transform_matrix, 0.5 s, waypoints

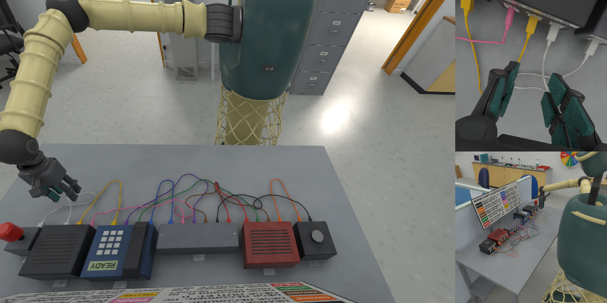R 677 -727 951, 1 0 -100, 5 -100 0, 44. Base. Camera 1024 -234 1593, -64 7 -77, 3 100 6
matrix: 0.999 0.046 0.006 0.677 0.046 -0.999 0.000 -0.727 0.006 0.001 -1.000 0.951; gripper: 0.044
base: 0.000 0.000 0.000

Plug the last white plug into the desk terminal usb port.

matrix: 0.994 0.107 -0.005 0.608 0.107 -0.994 0.002 -0.694 -0.005 -0.002 -1.000 0.991; gripper: 0.053
base: 0.000 0.000 0.001
